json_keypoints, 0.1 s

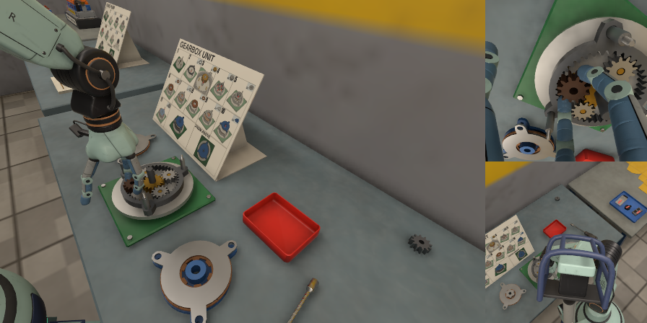R 247 183 74, 0 0 -100, 94 33 0, 75, tips 0 -85 146, 23 10 153, -24 11 154. Base. Camera 350 -281 465, 28 73 -62, 94 -33 3
{"arm": {"points": [247.2, 183.0, 193.7, 202.3, 166.9, 73.7, 291.9, 198.6, 73.6], "thumb": [0.0, -85.0, 146.0], "index": [22.8, 10.2, 153.0], "middle": [-24.1, 11.3, 153.7]}, "base": [0.0, 0.0, 0.000]}

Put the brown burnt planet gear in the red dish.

{"arm": {"points": [247.2, 182.9, 201.9, 209.4, 169.4, 82.0, 284.9, 196.0, 81.9], "thumb": [0.0, -84.3, 146.0], "index": [9.4, 7.6, 149.3], "middle": [-10.6, 7.9, 150.5]}, "base": [0.1, 0.0, 0.000]}
